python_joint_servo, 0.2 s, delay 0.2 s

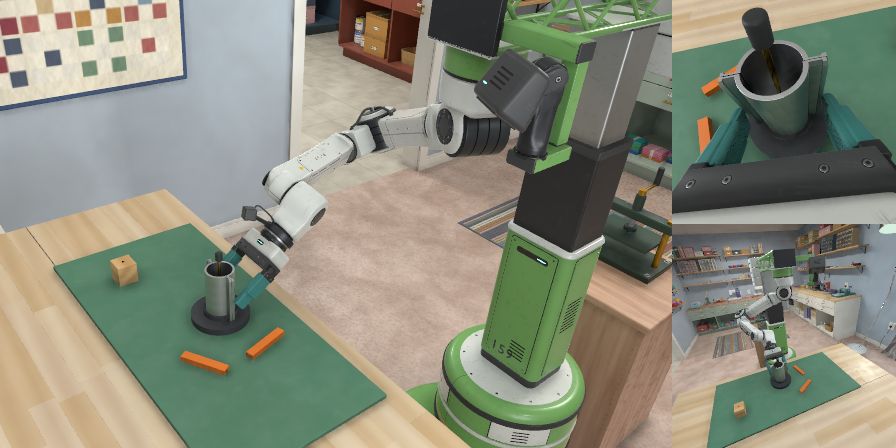R joints 112 68 -109 123 -141 35 27, 725 -211 69, 82 1 -58, 1 -100 0, 83. Torso joints 506. Base. Camera 1248 676 840, -57 -64 -51, -77 63 7
arm.servo_j([1.955, 1.187, -1.905, 2.153, -2.454, 0.616, 0.469])
arm.gripper.move(0.083)
torso.move(0.506)
base.move(0.000, 0.000, 0.000)

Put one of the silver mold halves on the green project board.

arm.servo_j([1.953, 1.214, -1.871, 2.182, -2.416, 0.643, 0.474])
arm.gripper.move(0.064)
